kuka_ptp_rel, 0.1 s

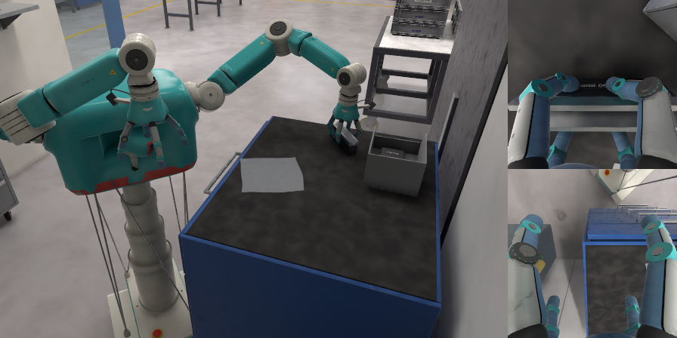R joints 115 19 -55 63 104 -115 -15, 417 25 219, 0 0 -100, 0 100 0, 126, tips 0 -73 123, 72 0 123, 0 72 123, -72 0 123. L joints 33 124 -53 92 -58 75 16, 277 661 28, -2 0 -100, 84 55 -1, 42, tips 0 29 122, 29 0 123, 0 -26 123, -26 0 122. Torso joints 433. Camera 1213 -86 673, -76 34 -55, 41 91 0

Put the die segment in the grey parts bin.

R: PTP_REL {A1 -0.18, A2 0.39, A3 0.14, A4 0.69, A5 0.13, A6 0.02, A7 0.32}
L: PTP_REL {A1 0.52, A2 0.34, A3 2.21, A4 -0.97, A5 -0.29, A6 2.72, A7 -0.58}
L: GRIP(27.3)
